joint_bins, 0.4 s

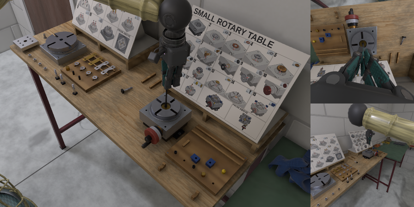R joints 107 -18 -78 94 -106 83 133, 726 -545 1061, 0 0 -100, 44 90 0, 5. Torso joints 656. Base. Camera 181 -946 1650, 53 45 -71, 65 -76 0

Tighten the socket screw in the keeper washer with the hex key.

124 128 122 129 133 132 172 0 129 128 128 128
